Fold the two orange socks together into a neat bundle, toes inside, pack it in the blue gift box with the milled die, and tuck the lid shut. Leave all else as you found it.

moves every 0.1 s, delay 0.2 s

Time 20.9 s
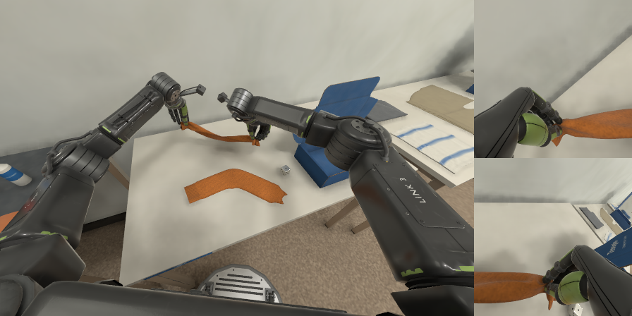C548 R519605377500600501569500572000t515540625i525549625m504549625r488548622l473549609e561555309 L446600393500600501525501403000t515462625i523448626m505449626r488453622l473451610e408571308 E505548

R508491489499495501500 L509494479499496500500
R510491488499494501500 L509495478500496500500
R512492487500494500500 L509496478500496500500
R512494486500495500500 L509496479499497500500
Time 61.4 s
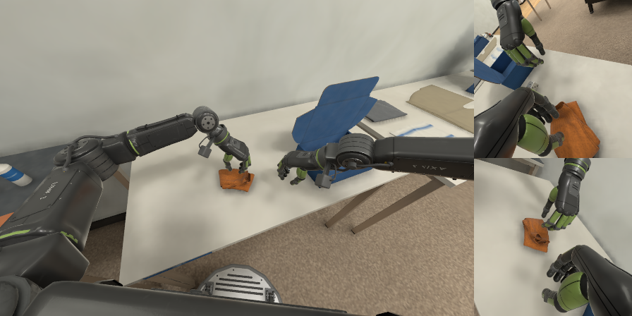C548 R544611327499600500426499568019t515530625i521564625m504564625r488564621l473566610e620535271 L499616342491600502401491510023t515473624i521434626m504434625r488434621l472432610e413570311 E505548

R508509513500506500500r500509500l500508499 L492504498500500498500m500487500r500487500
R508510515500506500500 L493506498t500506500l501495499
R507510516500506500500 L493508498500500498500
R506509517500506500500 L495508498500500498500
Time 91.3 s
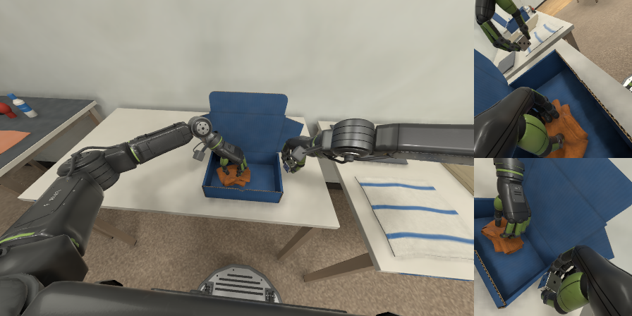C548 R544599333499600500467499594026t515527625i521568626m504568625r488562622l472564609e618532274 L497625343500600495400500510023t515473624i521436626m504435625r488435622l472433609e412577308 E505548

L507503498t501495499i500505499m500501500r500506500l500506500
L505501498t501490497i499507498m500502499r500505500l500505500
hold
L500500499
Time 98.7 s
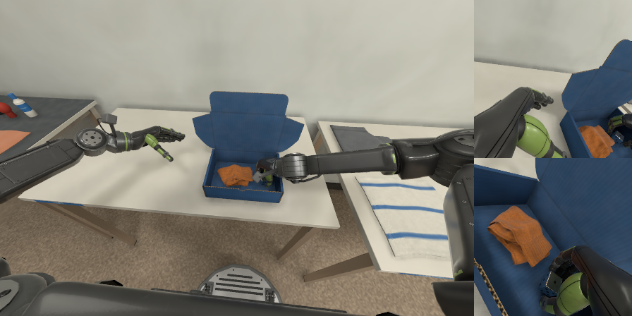C548 R527632341500600500467500594045t515517625i521576626m504577625r488577622l472579609e601550295 L446597353581557492490500401096t515512623i521397625m504394625r487393622l472396603e371562266 E505548

R500498499
R500494499
R500486499
R501478499
R501470499e501476497
R501471499e501478497
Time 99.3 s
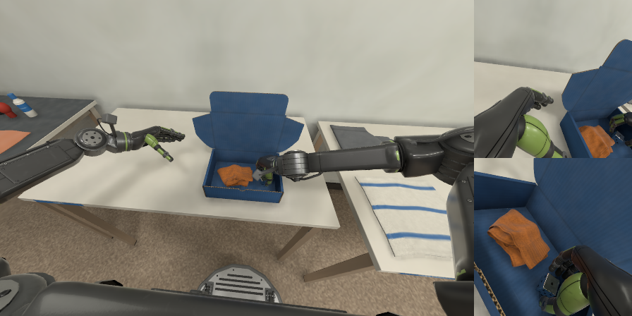C548 R527628341500600500467500594045t515517625i521577626m504577625r488577622l472579609e602549295 L446597353581557492490500401096t515512623i521397625m504394625r487393622l472396603e371562265 E505548

R500483499
L501499499
R501500499
hold
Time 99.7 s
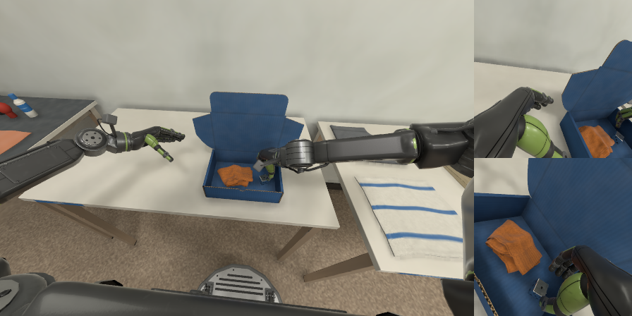C548 R527619341500600500467500594045t515517625i521577626m504577625r488577622l472579609e603542294 L446597353581557492490500401096t515512623i521397625m504394625r487393622l472396603e371562266 E505548

hold
hold
R502499499
R503499499
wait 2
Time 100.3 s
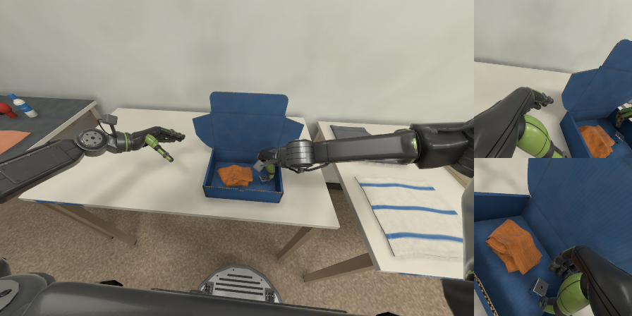C548 R527619341500600500467500594045t515517625i521577626m504577625r488577622l472579609e603542293 L446598353581557492490500401096t515512623i521397625m504394625r487393622l472396603e371562266 E505548

hold
R501489498500501501500t500492500i500508500m500508500r500508500l500509500 L502499501
R503477497500502503500t500480500i500520500m500520500r500518500l500519497 L503498503
R507467495499502506500t500473498i500525499m501525500r500523500l500523493 L505498504
R511464493499503509500t500479498m501521500r500519499 L506498505
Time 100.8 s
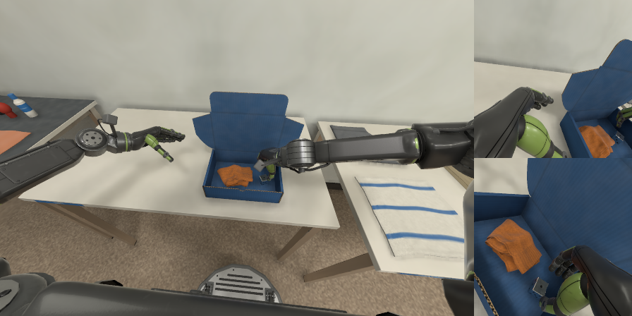C548 R527618341499600500467500594048t515515625i521578626m504578625r488579622l472581609e603541293 L446598354581558492490500401096t515512623i521397625m504394625r487393622l472396603e371562266 E505548

R513470493498505511500i500508499 L507499506
R515479494498505513500i500504499r500507499 L506499507
R518486495498506514500 L506498508
R521488494498506514500r500502500 L506498508
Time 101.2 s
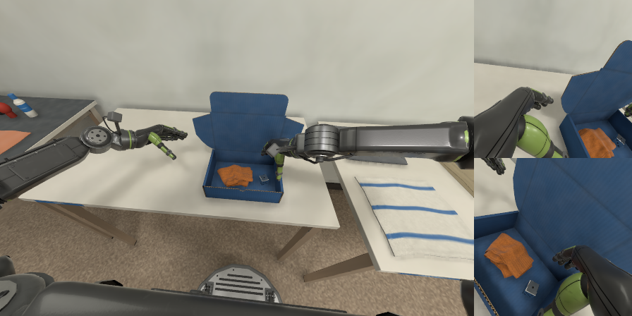C548 R531604339487599499472498596096t515488623i521603625m504605626r488603622l472604603e611536284 L448597356581557492490500401096t515512623i521397625m504394625r487393622l472396603e372564269 E505548

R523489495498506514500 L506498507e503500508
R525491496499506514500e522508467 L506499506
R526493497499506514500e519509468 L506499506
R526495497498505514500e516509469 L506499506
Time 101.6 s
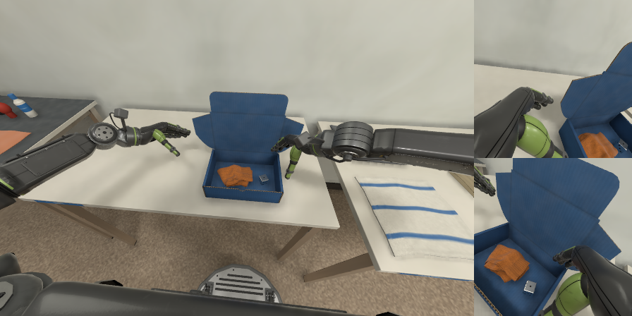C548 R538599337467594498482495598096t515488623i521603625m504606626r488607621l472604602e622540272 L450597360581557492490500401096t515512623i521397625m504394625r487393622l472396603e374565272 E505548

R526498498497505514500e513511472 L508499504
R524499499498506514500e510510475 L509499501
R524500501498506514500 L510498498
R525501503498506514500 L510499496
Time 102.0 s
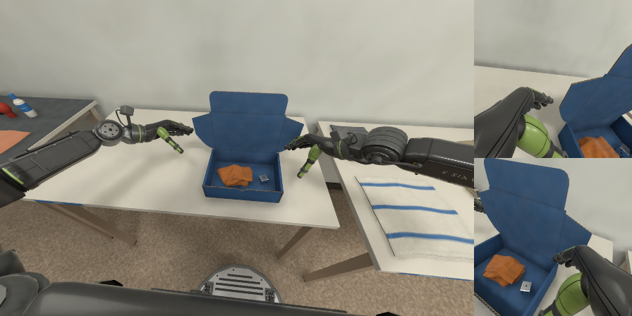C548 R548596336448585499491495599096t515488623i521603625m504606626r488607621l472604602e629544258 L453597363581557492490500401096t515512623i521397625m504394625r487393622l472396603e375565276 E505548

R526501505498506514500 L509498497
R526502507499506514500 L509499497
R524503508499505513500 L508499497
R521503508498505511500 L507499497
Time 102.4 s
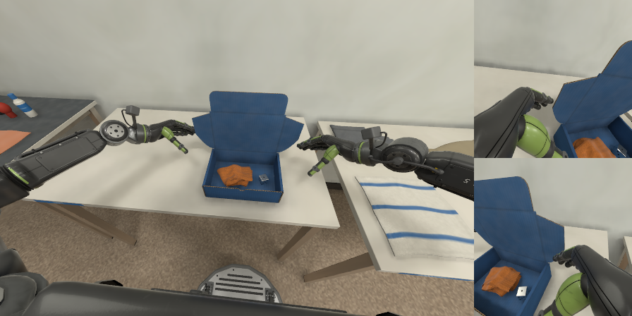C548 R558596338431573503501497600096t515488623i521604625m504606626r488607621l472604602e632548249 L457597362581558492490500401096t515512623i521397625m504394625r487393622l472396603e376565277 E505548

R517503506499504509500 L505499497
R512502504500503507500 L503499497i500496499
R506501502 L502499497
Li500497499
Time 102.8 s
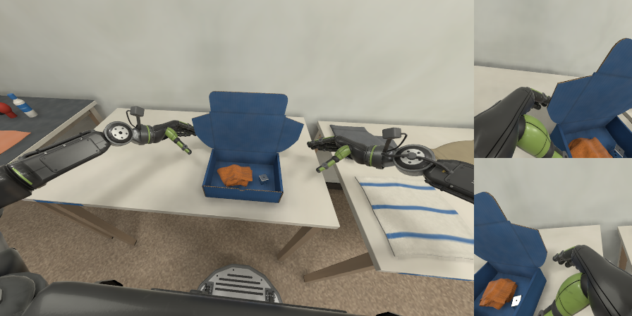C548 R567597341420560507508500600096t515488623i521604625m504606626r488607621l472604602e632552246 L460597361581558492490500401096t515512623i521397625m504394625r487393622l472396603e376565278 E505548

R499499499500500500500
Li500501500
Li500501500
hold
L499499499
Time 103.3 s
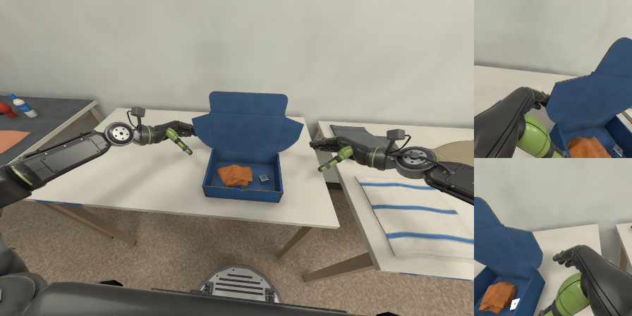C548 R569598342419557508510500600096t515488623i521604625m504606626r488607621l472604602e632553245 L461597361581558492490500401096t515512623i521394624m504394625r487393622l472396603e376565278 E505548

R499499499 L498499499
hold
hold
hold
